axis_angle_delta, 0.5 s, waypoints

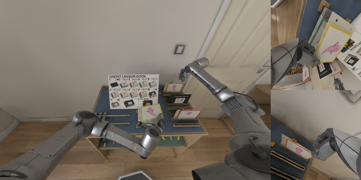R 730 -585 977, -1 0 -100, 98 -18 -1, 18, tips 16 34 134, 25 68 136, 6 68 136, -11 69 132. L 448 -262 903, 74 -67 4, 3 9 100, 0, tips 17 -42 135, 25 -60 135, 7 -57 136, -11 -46 60. Base. Head -12 41. Camera 138 -21 1464, 73 -15 -67, -20 -98 0

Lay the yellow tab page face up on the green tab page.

right thumb: -0.1 0.0 0.0; index: 0.0 0.0 0.0; middle: 0.0 0.0 0.0; ring: 0.0 0.0 0.0
left position: -0.1 0.0 -0.4; rotation: -0.07 -0.66 0.75 0.6; thumb: -0.5 -1.9 -0.7; index: -0.2 1.0 -0.4; middle: -0.1 0.8 -0.4; ring: 0.0 0.0 0.0
base: 0.0 0.0 0.0
